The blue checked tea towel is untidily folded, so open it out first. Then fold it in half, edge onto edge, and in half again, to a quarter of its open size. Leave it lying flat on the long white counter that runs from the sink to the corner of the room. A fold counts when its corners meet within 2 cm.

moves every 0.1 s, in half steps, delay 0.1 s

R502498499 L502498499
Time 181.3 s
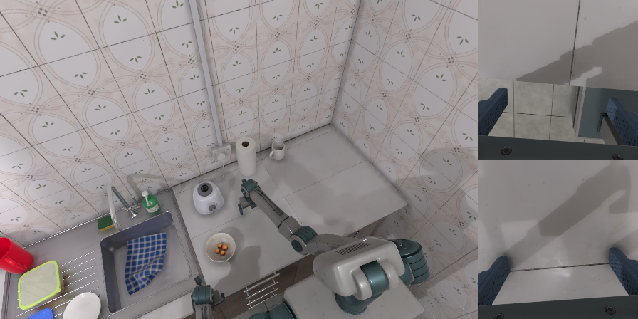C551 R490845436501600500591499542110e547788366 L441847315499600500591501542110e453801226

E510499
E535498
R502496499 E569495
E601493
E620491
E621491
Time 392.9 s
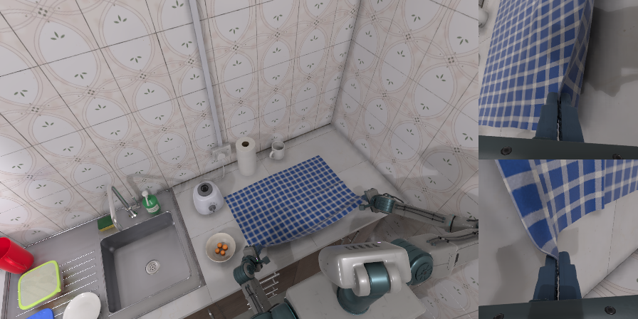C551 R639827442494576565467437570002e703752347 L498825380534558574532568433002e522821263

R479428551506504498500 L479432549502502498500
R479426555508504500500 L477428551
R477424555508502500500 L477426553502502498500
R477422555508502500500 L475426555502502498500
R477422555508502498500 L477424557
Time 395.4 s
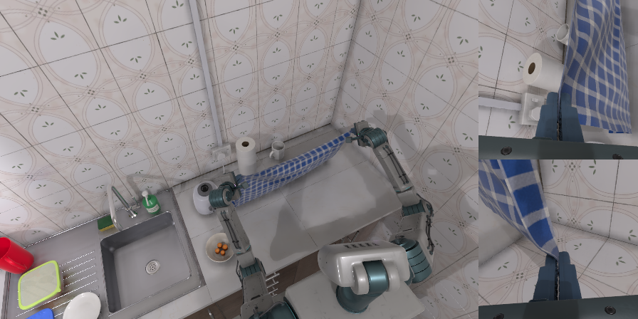C551 R621752495491557582475419553002e663775387 L480750433530550581527577442002e489796339

R496410536510498505500 L496410536508496504500
R498410532510498505500 L498410532508496504500
R502408528 L503408526510498505500
R507408524508500502500 L505408522510500505500
R509416519506500502500 L507418518
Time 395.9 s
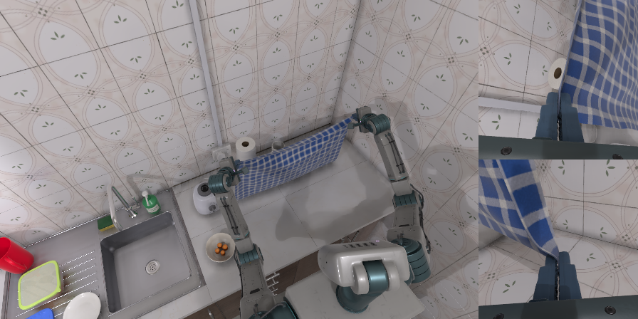C551 R622735502489552584477416549002e656769396 L481734439527547584526581447002e488785350

R509432513506500502500 L505434512508500502500
R508454506 L504456506
hold
L500488498
hold
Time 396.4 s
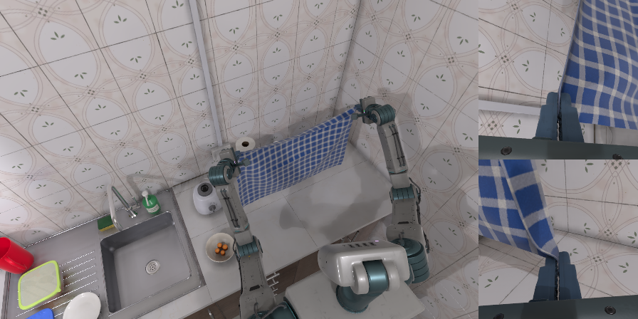C551 R623728503488551585477415548002e654765400 L482727441527545585525582449002e488780354

hold
hold
hold
hold
R498494494
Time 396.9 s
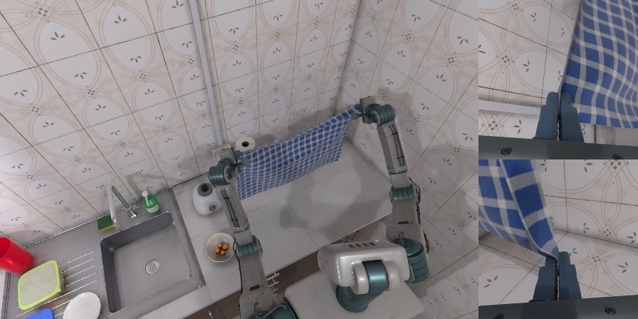C551 R623728504489551585477415547002e654765400 L481727441527545585525582449002e488780354

hold
hold
hold
hold
hold
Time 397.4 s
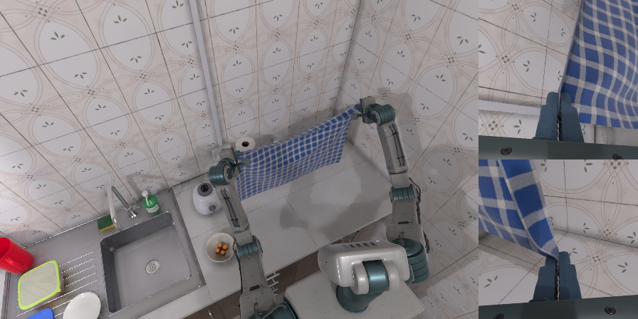C551 R623728503489551585477415548002e654765400 L481727441527545585525582449002e488780354

E496491
E489474
E483459
E484459
hold
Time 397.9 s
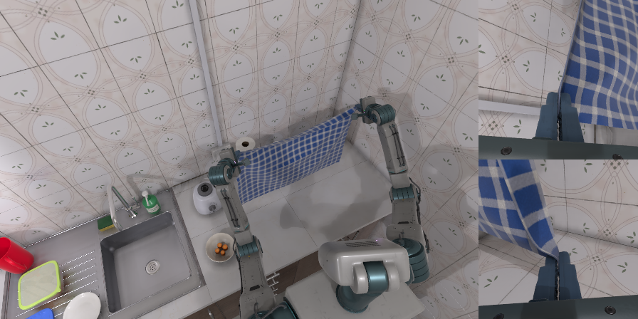C551 R623728503489551585477415547002e654765400 L481727441527545585525582449002e488780354

hold
hold
hold
hold
hold
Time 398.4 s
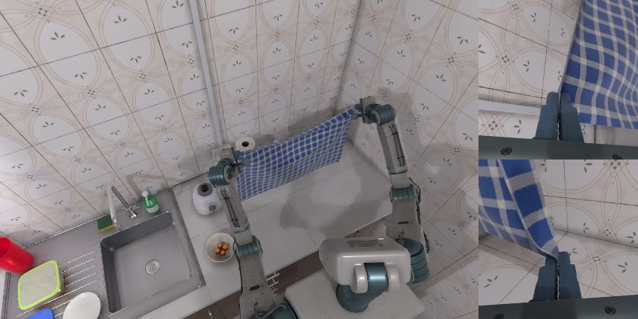C551 R623728503489551585477415547002e654765400 L481727441527545585525582449002e488780354

hold
hold
hold
hold
hold
hold
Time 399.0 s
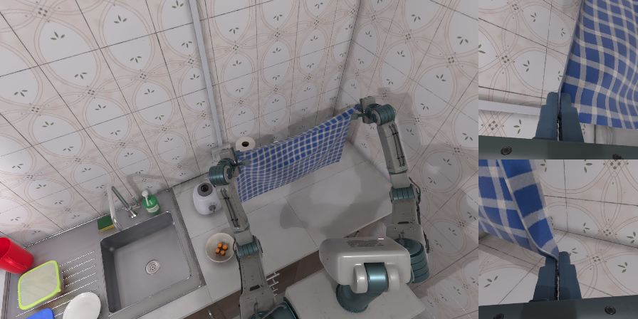C551 R623728503489551585477415547002e654765400 L481727441527545585525582449002e488780354

hold
R500510494498502498500 L500510494498502500500
R502524492496504496500 L500526490498502498500
R504546486494506494500 L502546486496504496500
R508562480492508492500 L504562480494504492500
R512570472492508490500 L506568472492506490500
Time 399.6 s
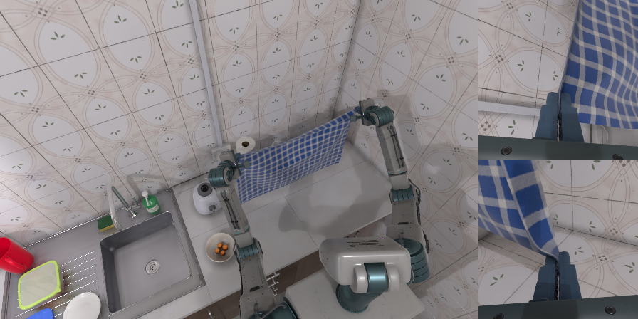C551 R624736502493554584476417551002e655768398 L482734440530546584526580446002e488783351

R515570466490510486500 L509570464492508488500
R517566458490510486500 L515566456492510488500
R519564452490510486500 L519562448494512486500
R523562446490510484500 L523560442494512486500
R527560440488510484500 L527560436492512484500
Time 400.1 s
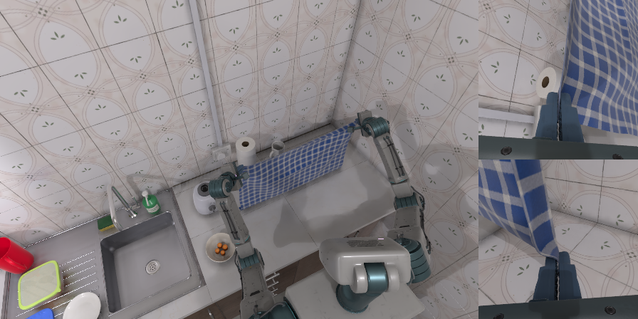C551 R627748495502559581473423557002e660773391 L485746432538547580529576441002e489793342

R529558436488512484500 L529560436492512484500
R529556432488512486500 L529560436492512484500
R529556432488510486500 L529560436492512486500
R527556434488508488500 L527560436492510488500
R529558434488504488500 L527560434490508490500
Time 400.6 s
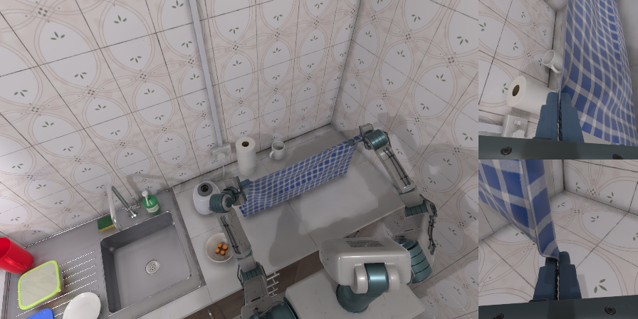C551 R633760483514564575470430565002e670774382 L491758421548547574531570435002e492803331

R529562432486504490500 L527560432490506490500
R531564428486502490500 L529562428488504490500
R533564423486502490500 L531562426488504490500
R531562424486502490500 L529564428488502490500
R531562428486502490500 L527564432488504490500
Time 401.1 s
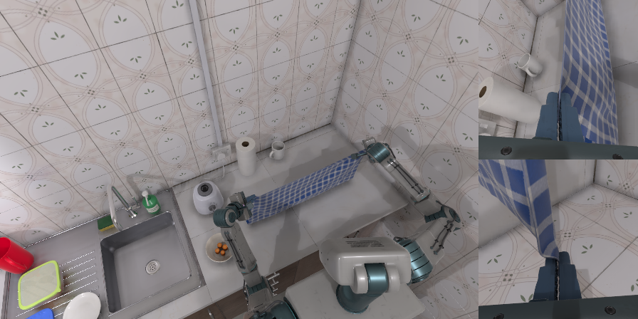C551 R640774468520570569466439572002e685766370 L498772407554549569534562429002e498811319

R525562436484502490500 L523562438488504490500
R521562444484502490500 L519562446488504490500
R513560458484502492500 L513560456488502492500
R510558472486502492500 L510560470488502492500
R502554494484500496500 L500556492486500496500
